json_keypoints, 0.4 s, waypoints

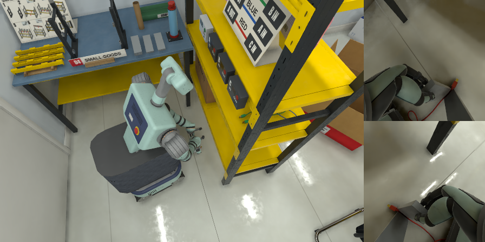R 415 -52 166, 15 53 -84, -8 -84 -54, 10, tips 12 27 105, 19 49 105, 3 50 105. L 431 51 167, -4 -54 -84, -11 -83 54, 10, tips 14 -26 105, 19 -48 105, 3 -48 104. Base. Camera 46 -641 1829, 20 47 -86, 89 -46 -5
{"right": {"points": [397.5, -115.3, 266.6, 416.2, -39.2, 174.5, 413.7, -64.5, 158.1], "thumb": [12.1, 26.7, 104.6], "index": [18.5, 48.7, 104.5], "middle": [3.0, 50.4, 104.7]}, "left": {"points": [435.4, 115.7, 267.7, 429.4, 38.5, 174.8, 432.6, 63.3, 158.8], "thumb": [13.7, -26.1, 104.6], "index": [18.9, -48.3, 104.9], "middle": [2.7, -48.4, 104.5]}, "base": [0.0, 0.0, 0.000]}

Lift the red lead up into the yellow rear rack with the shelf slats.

{"right": {"points": [396.7, -115.5, 269.2, 415.0, -42.9, 174.9, 413.3, -59.5, 163.9], "thumb": [12.5, 47.1, 96.6], "index": [17.2, 38.6, 101.4], "middle": [3.3, 44.2, 102.1]}, "left": {"points": [434.6, 116.5, 269.9, 429.1, 42.7, 175.0, 431.2, 59.3, 164.0], "thumb": [14.6, -46.4, 97.1], "index": [16.9, -38.4, 101.2], "middle": [3.1, -43.0, 102.4]}, "base": [0.6, 0.2, 0.000]}
